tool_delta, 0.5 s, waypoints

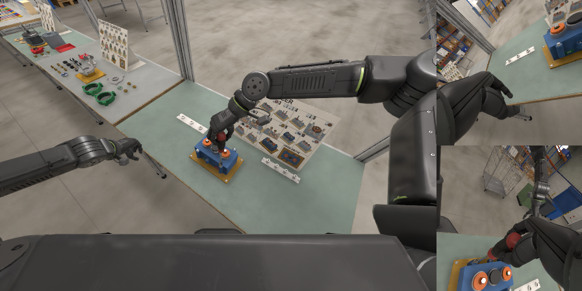R 11 397 290, 0 100 0, -95 0 -30, 23, tips 13 22 104, 19 58 105, 6 57 105, -8 36 47, -18 35 42. L -322 509 297, 0 100 0, -17 0 -99, 10, tips 13 -24 105, 13 -56 106, 5 -37 62, -9 -34 55, -18 -33 50. Base. Head 0 56. Camera 1551, 0 83 56, 100 0 0

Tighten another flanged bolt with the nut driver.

R501499497500500504485t500521493i498488497m500491497r500500500l500500500 L500500500500500500499t500500500i500500500m500501499r500500500l500500500 B500500500 E499500
